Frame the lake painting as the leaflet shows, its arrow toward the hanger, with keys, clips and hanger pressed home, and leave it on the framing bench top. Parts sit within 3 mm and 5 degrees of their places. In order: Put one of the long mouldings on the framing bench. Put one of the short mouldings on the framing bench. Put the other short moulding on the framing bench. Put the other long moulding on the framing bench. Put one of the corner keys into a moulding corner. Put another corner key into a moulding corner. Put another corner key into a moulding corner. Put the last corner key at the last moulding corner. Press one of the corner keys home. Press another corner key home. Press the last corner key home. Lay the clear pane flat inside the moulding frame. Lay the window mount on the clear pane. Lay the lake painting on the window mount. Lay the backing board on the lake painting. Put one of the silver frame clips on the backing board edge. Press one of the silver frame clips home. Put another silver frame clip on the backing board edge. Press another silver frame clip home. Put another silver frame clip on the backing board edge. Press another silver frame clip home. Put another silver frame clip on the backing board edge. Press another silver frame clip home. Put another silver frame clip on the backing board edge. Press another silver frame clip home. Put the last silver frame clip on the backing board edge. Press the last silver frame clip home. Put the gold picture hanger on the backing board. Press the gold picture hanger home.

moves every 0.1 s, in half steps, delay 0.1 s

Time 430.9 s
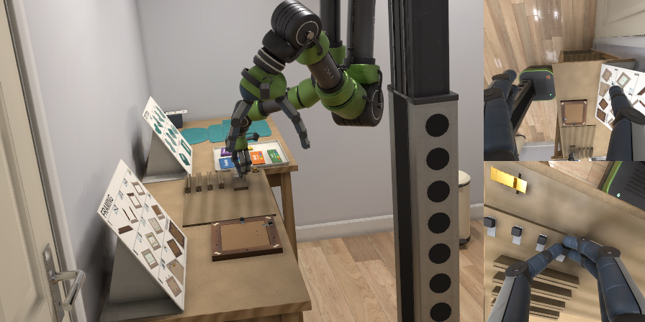C516 R482664780503600502550500413003t500489645i512507645m488512646e561577729 L504578544498600499400498507126t500575645i512426647m488426647e559575602

R502486501
R502486501
R502490501
R502492501
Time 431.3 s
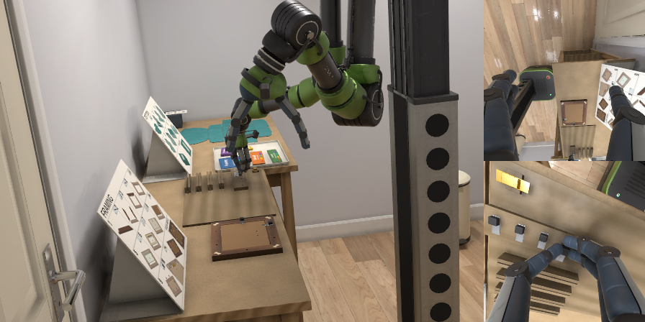C516 R482662780503600502550500413003t500489645i512507645m488512646e562577728 L504578544498600499400498507126t500575645i512426647m488426647e559575602

hold
hold
hold
R506498481
R510496456497500503500
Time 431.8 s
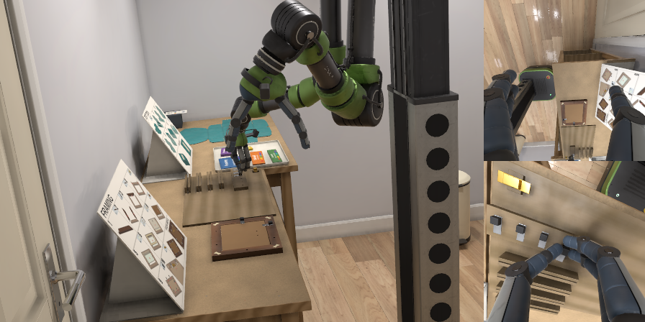C516 R482661780503600502550500413003t500489645i512507645m488512646e562577728 L504578545498600499400498507126t500575645i512426647m488426647e559575602

R517496425
R520496404
R523496390498500504500
R522498388
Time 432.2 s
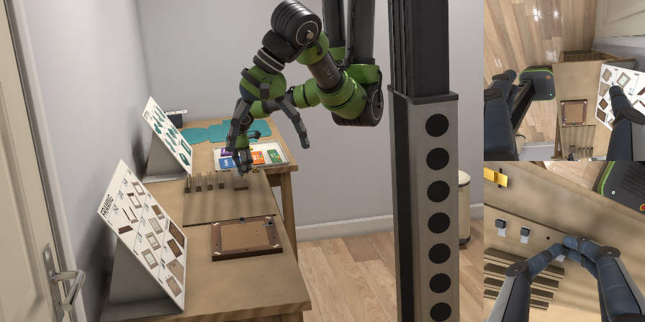C516 R483660770502600500550499413003t500489645i512507645m488512646e568577726 L504578545498600498400498507126t500575645i512426647m488426647e559575602

R523500386
R522500388
R523500386498498499500
R523500386
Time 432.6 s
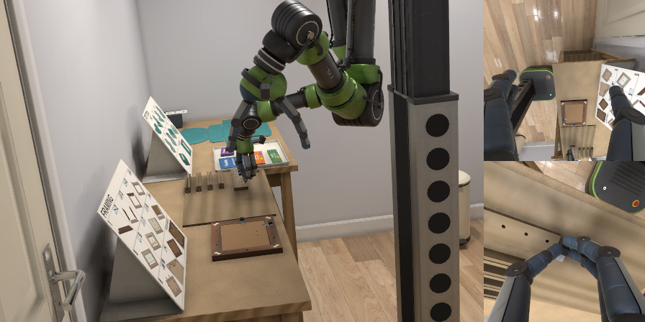C516 R487660751500600501550500413003t500489645i512507645m488512646e576576726 L504578544498600499400498507126t500575645i512426647m488426647e559575602

R526500385
R524500384
R524500384
R524502384
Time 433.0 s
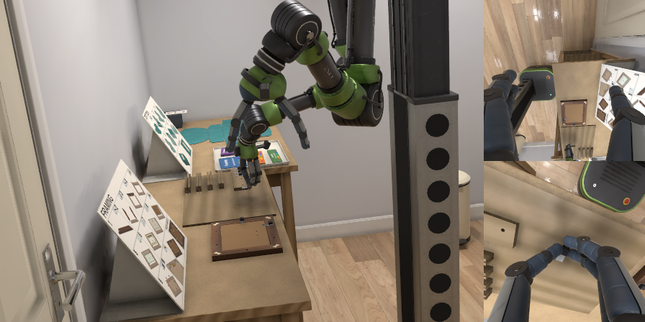C516 R490660732500600501551501414003t500489645i512507645m488512646e579576731 L504578544498600499400498507126t500575645i512426647m488426647e559575602

R525502382498498499500
R525500382
R525498382
R524498384
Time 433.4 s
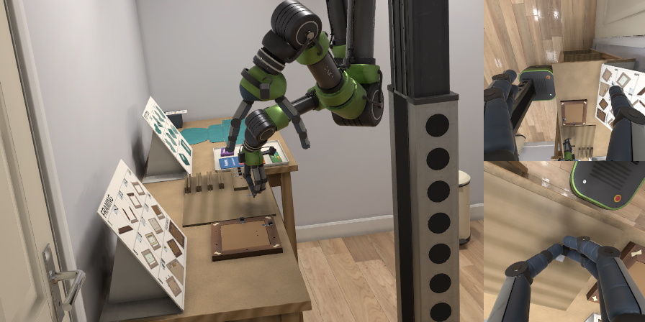C516 R494660711500600501551501414003t500489645i512507645m488512646e574576735 L504578544498600499400498507126t500575645i512426647m488426647e559575602

R524500384
R522500383
R522500383
R524498384498498499500
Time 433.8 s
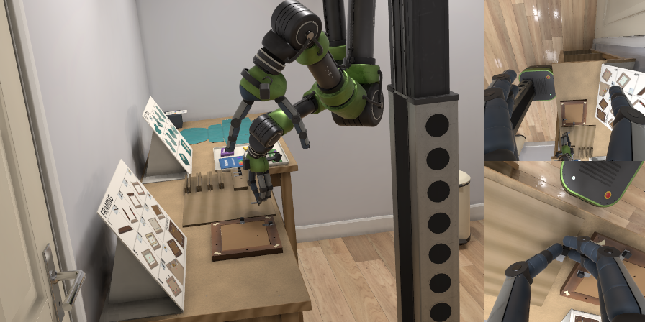C516 R497660694500600501551501414003t500489645i512507645m488512646e568577733 L504578544498600499400498507126t500575645i512426647m488426647e559575602

R524498384
R524498384
R523500386
R523500386
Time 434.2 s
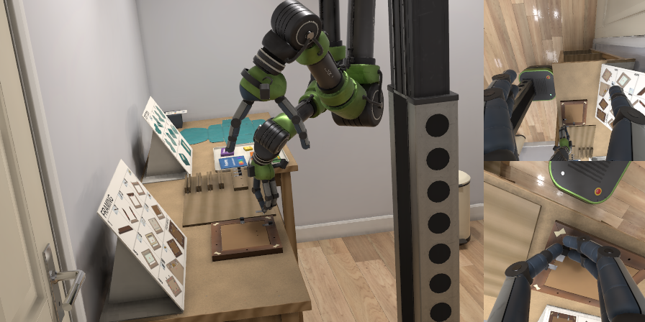C516 R500660675500600501552501415003t500489645i512507645m488512646e560577725 L504578544498600499400498507126t500575645i512426647m488426647e559575602

R520500387
R522500388499498497500
R520502398500498496500
R520506413500496496500
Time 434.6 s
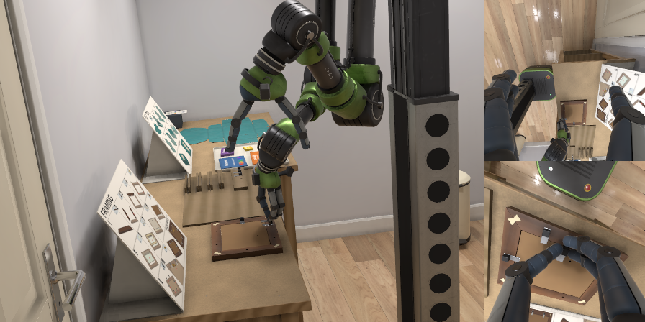C516 R504661656500600501552501415003t500489645i512507645m488512646e553575712 L504578544498600499400498507126t500575645i512426647m488426647e559575602

R515512439
R510516463499498497500
R504512485
hold
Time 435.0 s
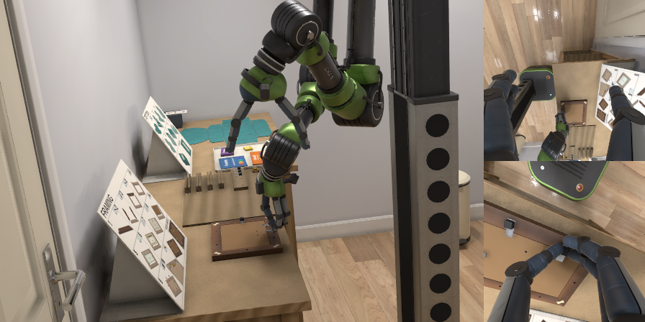C516 R506663644502600501554500416003t500489645i512507645m488512646e549572700 L504578544498600499400498507126t500575645i512426647m488426647e559575602

hold
R502500501
Rt500502499m500494497
hold
